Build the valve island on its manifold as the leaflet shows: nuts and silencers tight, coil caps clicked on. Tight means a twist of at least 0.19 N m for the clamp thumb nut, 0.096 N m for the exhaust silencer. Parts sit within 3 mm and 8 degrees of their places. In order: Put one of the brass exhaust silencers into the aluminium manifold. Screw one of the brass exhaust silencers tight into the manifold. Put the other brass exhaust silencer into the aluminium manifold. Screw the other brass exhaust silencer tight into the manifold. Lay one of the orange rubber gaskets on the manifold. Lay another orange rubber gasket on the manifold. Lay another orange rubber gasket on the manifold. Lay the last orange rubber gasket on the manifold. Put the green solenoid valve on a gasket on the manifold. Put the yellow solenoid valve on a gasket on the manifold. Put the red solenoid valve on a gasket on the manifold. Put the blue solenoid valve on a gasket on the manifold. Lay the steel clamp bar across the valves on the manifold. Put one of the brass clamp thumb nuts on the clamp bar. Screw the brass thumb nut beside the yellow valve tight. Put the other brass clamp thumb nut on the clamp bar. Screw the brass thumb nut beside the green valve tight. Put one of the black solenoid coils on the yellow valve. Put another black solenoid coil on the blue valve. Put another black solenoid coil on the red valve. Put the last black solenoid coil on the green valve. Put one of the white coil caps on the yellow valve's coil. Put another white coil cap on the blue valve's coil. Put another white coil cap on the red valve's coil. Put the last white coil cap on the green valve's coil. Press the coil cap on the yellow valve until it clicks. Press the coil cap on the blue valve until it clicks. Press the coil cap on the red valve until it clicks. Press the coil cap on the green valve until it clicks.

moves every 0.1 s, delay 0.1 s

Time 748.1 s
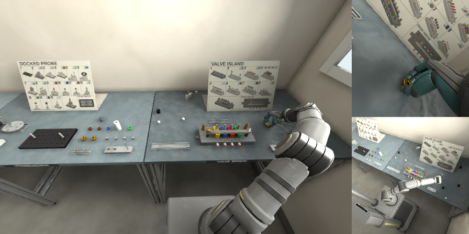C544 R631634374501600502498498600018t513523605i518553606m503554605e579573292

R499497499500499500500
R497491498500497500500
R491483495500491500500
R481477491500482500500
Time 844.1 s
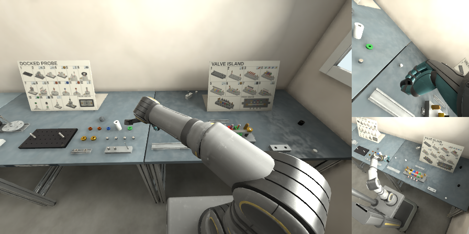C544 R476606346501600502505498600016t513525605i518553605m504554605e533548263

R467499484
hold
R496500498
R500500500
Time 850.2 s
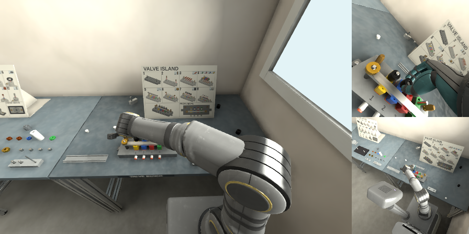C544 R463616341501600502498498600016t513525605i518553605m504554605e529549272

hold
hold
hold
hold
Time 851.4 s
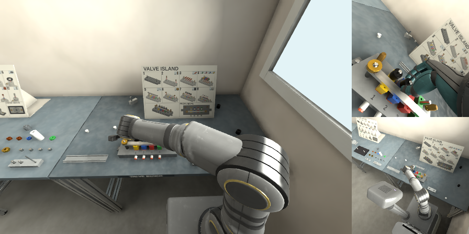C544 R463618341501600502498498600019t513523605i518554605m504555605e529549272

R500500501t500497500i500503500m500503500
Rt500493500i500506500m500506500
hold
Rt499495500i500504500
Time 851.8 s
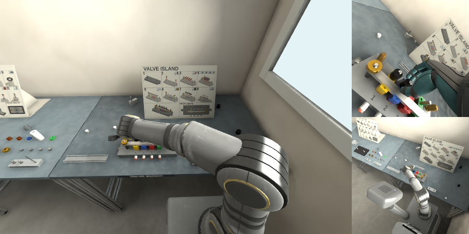C544 R463618341500600502498498600028t513519605i518559605m504560605e529549272

Rt499497500i500502500
Rt499498500
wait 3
R509487501t500496499i500503500m500503500
R518476501
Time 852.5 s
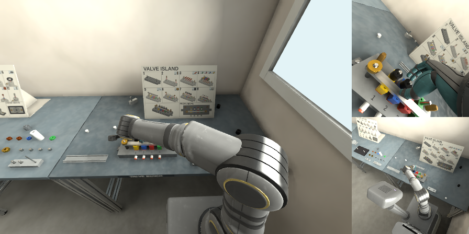C544 R463618341501600502498498600034t513515605i518562605m504562605e529549272

R537472502t500497500i500503500
R552477502t500500501
R564485504500501500500
R567490505t500501500
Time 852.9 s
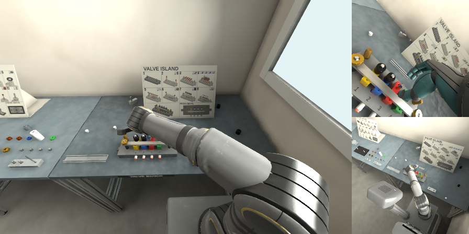C544 R475610342500600502498498600041t512512605i518565605m504565605e533548263

R569495508
R569499510
R570500512
R569499513
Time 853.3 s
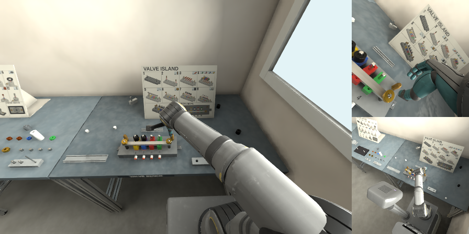C544 R498608344500600503499497600040t512513604i518565605m504565605e538549249

R569498516
R569498518
R568498521
R567497523
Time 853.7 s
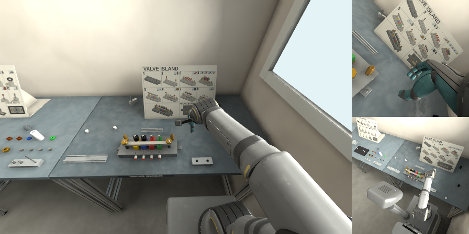C544 R521608349500600502499498600040t512513604i518565605m504565605e541550246

R566496527
R564496530
R561497535
R557498539
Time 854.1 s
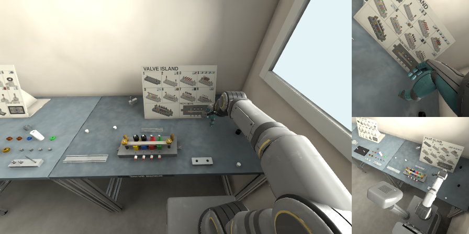C544 R542606358500600502499498600040t512513604i518565605m504565605e542549251

R553499545
R549500550
R543500555
R537500559
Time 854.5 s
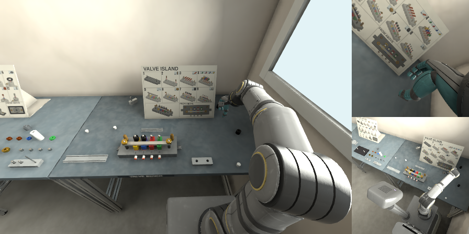C544 R560606372500600502499498600040t512513604i518565605m504565605e541548268

R529500563
R521501565
R513504567
R505509565
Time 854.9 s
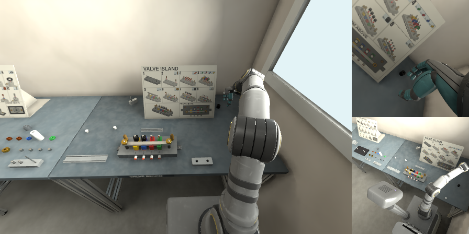C544 R570606393501600502499498600040t512513604i518565605m504565605e540556292

R500524556
R496537544
R495540531
R495534521
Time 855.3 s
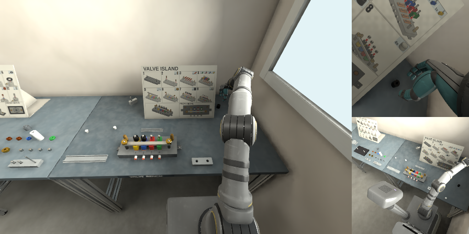C544 R571614411501600501499499600040t512513604i518565605m504565605e544570310

R497521512
hold
hold
hold
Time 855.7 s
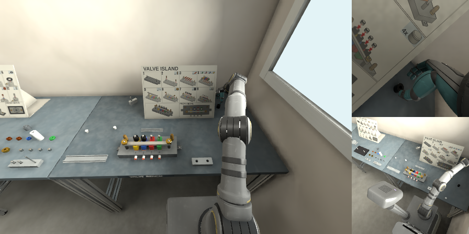C544 R570621415500600502499498600040t512513604i518565605m504565605e545576314

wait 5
R499499500
hold
hold
hold
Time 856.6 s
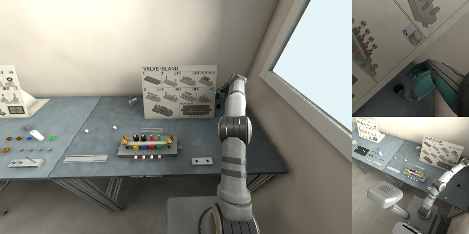C544 R569621415500600502499498600040t512513604i518565605m504565605e545576314

R501500499
hold
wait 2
R504509502
R507518503
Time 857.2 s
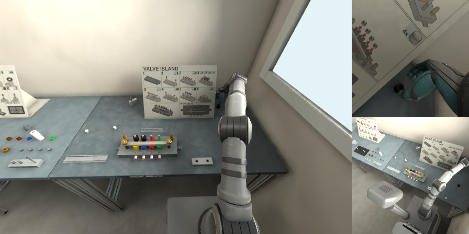C544 R569621415500600502499498600040t512513604i518565605m504565605e545575314

R507522503
R504520502
R501517500
R500516499
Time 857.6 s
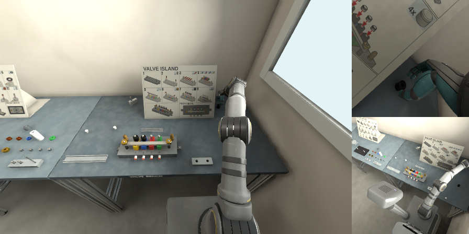C544 R571627416500600502499498600040t512513604i518565605m504565605e546577315

R500512499
R500509500
hold
hold
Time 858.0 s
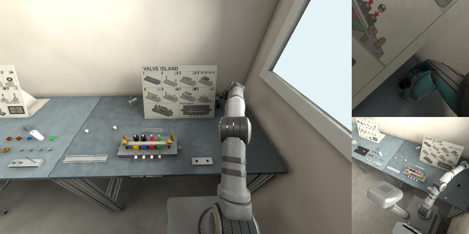C544 R571632415500600502499498600040t512513604i518565605m504565605e546578315

hold
Rt500503500i500497500m500498500
Rt500505500i500495500m500495500
Ri500495500
Rt500504500i500495500m500495500
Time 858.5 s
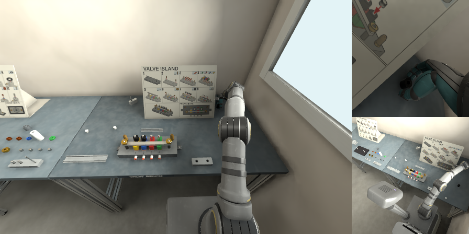C544 R571632416500600502499498600036t513515604i518563605m504563605e546578315

Rt500504500i500495500m500495500
Rt500504500i500495500m500495500
Rt500504500i500495500m500495500
Rt500504500i500495500m500495500
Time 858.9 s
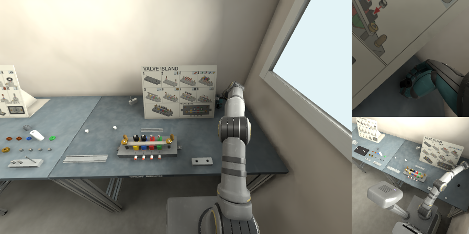C544 R571632416500600502499498600024t513520604i518556605m504557605e546578315

Rt500504500i500495500m500495500
Rt500502500i500495500m500495500
Ri500498499m500500499
Rt500507498i500497499m500499499
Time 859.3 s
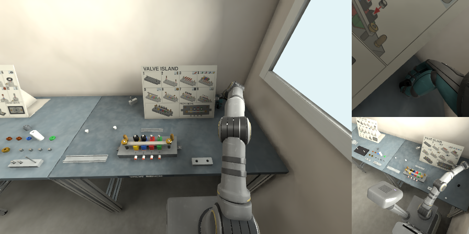C544 R571632416500600502499498600019t513522605i518553606m504553606e546578315

Rt501512497i499495498m500498499
Rt501512497i499494498m500497499
Rt501511497i499493498m500495498
Rt500509498
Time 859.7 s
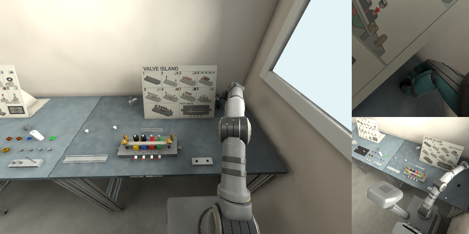C544 R571632416500600502499498600017t513524604i518552605m503554605e546578315

Rt500507499i500495499m500496499
R500496499
R501490496t500508498
R502482489
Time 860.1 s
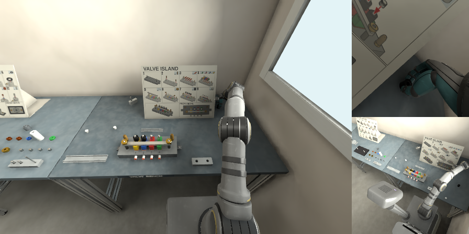C544 R571632415500600502499498600017t513523605i518552605m503553605e546578315

R505476477
R505469464
R503464453e489458461
R496462447t500509498i500495498
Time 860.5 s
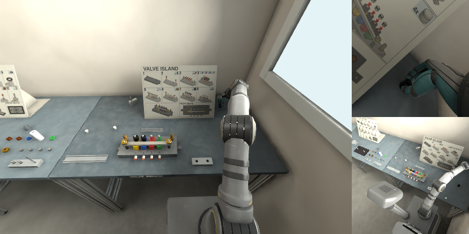C544 R572625409501600503499497600017t513523605i518552606m503553605e545570310

R488464444t500510497i500494498
R478471443t500511497i500493498m501495498
R468481443i499494498
R459489445
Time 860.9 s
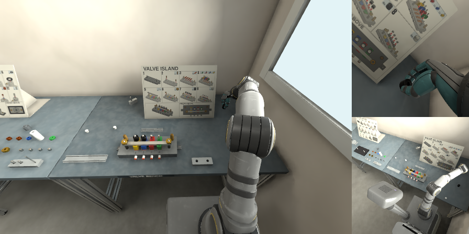C544 R569613391501600503499497600016t513524604i518551605m503553605e540556293

R452494449
R447495454
R443495458
R440495461
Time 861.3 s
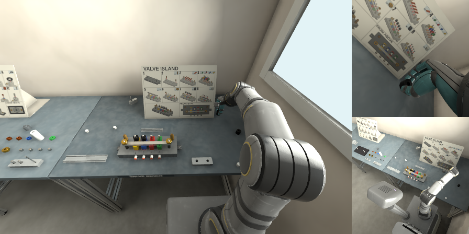C544 R554610374501600503499497600016t513524604i518551605m504553605e539549272

R438496463
R437497466
R435496470
R435496473
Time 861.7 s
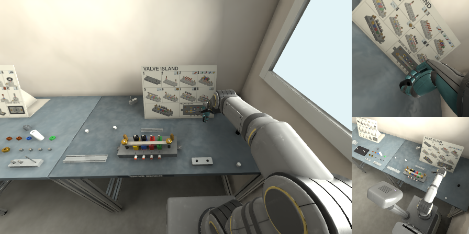C544 R533609362501600503499497600016t513524604i518551605m504553605e542548257

R434496474
R435497475
R435496475
R435496477
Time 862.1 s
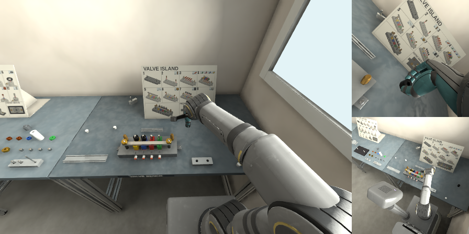C544 R511608353501600503499497600016t513524604i518551605m504553605e542548253

R434496479
R435499482
R437502484
R446504486
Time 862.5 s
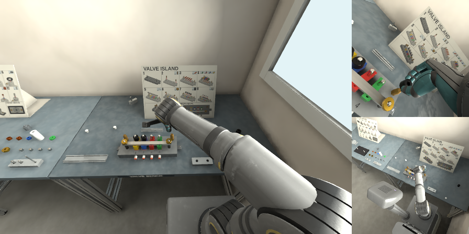C544 R489606345501600503499497600016t513524604i518551605m504553605e538548256

R458505490
R473504494
R486503498
hold
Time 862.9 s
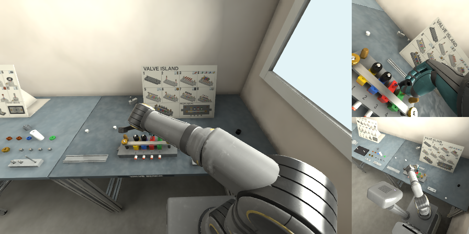C544 R473608342501600502499498600016t513524604i518551605m504553605e534548262

Rt500507498i500496499m500496498
hold
hold
hold
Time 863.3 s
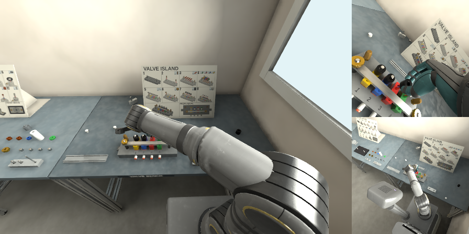C544 R472609341501600503499497600017t513523604i518551605m504553605e533548263

hold
R502500501
hold
hold
hold
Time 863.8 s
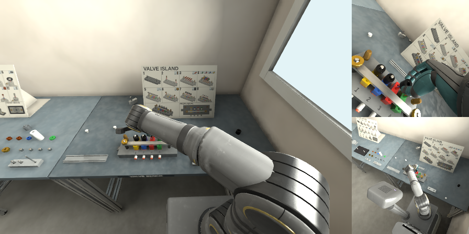C544 R472609341500600502499498600017t513523604i518551605m504553605e533548263

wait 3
R501500501
R501501502
R500504502
R500508502
R500510501
R500511501
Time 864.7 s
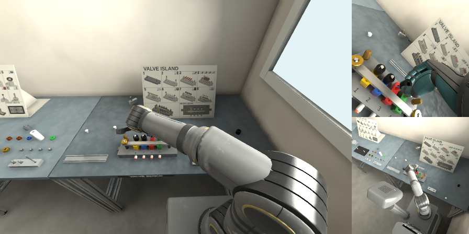C544 R472610342501600503499497600017t513523604i518551605m504553605e533548264

R501511501
R501510501
R501510500
R501510501i500497499m500498500
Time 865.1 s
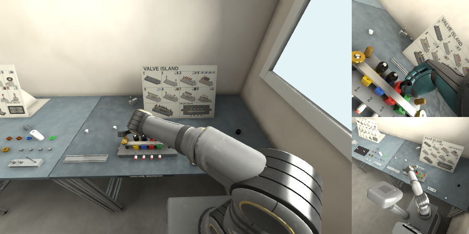C544 R472614342501600502499498600012t513526604i518549605m504551604e533548265

R501509501
R501507501
R501504501
hold
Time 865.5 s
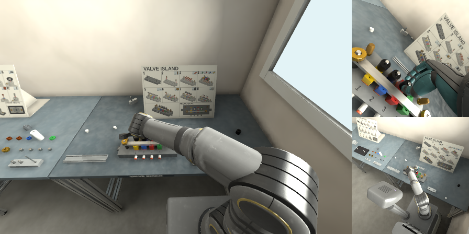C544 R472617342501600503499497600014t513524604i518550605m504552605e532548265

R501501501
hold
hold
hold
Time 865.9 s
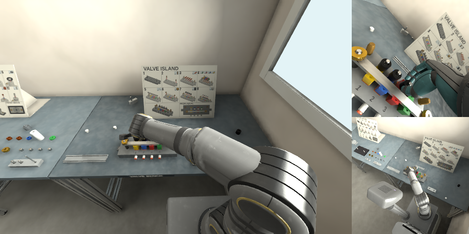C544 R472617342500600503499497600016t513523604i518550605m503552605e532548266

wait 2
Rt500504499i500499499m500498499
Rt500501500i500499500m500499500
Rt500499500i500501500m500501500
Rt500498500i500502500m500502500
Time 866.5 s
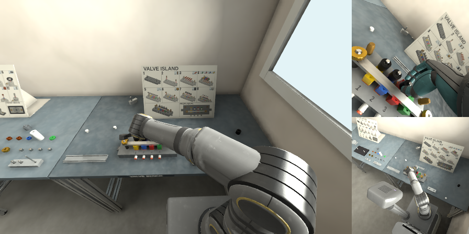C544 R472617342501600503499497600017t513522604i518550605m503553605e532548266

Rt500498500i500503500m500503500
Rt500497500i500503500m500503500
Rt500494500i500510500m500508500
Rt500495500
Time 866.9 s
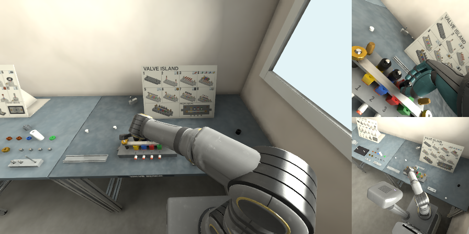C544 R472617342501600502499498600022t513520604i518553605m503555605e532548266

Rt500498500
hold
hold
hold
hold
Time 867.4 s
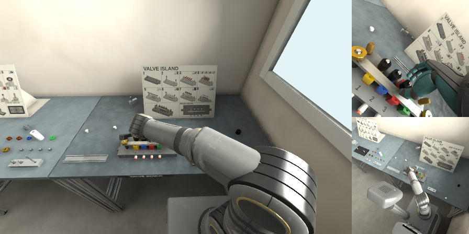C544 R472617342500600502499498600033t513516604i518562605m503562605e532548266

hold
R505486506t500497500i499504501m500503500
R512474512
R525470525
R538477536i500501500
R548489545
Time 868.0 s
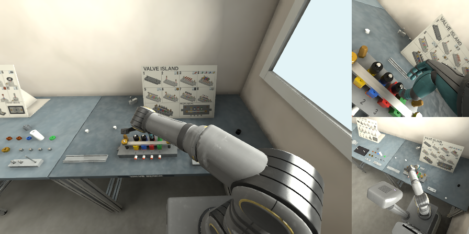C544 R475611345501600502499498600039t513514604i517565606m503565605e533548264

R554498548
R556503546
R559505543
R560505538
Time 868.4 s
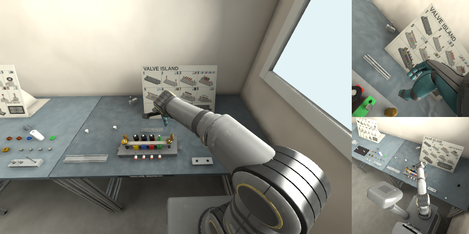C544 R494609362500600502499498600039t513514604i518565606m503565605e535548268

R562504534
R565503529
R568504525
R570505519
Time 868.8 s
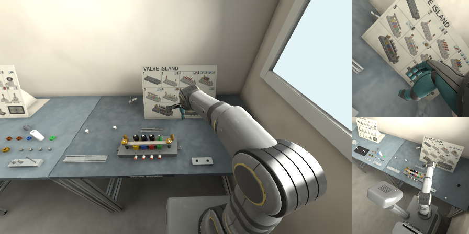C544 R512611372500600502499498600039t513514604i518565606m503565605e536548270

R570505513
R570505506
R571506500
R571508493
